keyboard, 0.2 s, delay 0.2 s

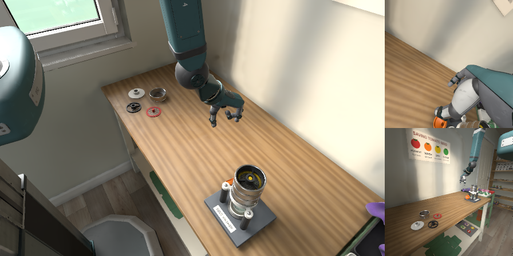R 104 482 492, 0 100 4, 96 -1 28, 39, tips 15 9 124, 15 84 126, 7 44 74. Camera 718, 0 72 69, 100 0 0

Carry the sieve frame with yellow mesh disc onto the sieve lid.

> d11 r2 s38 k1 e3 x1
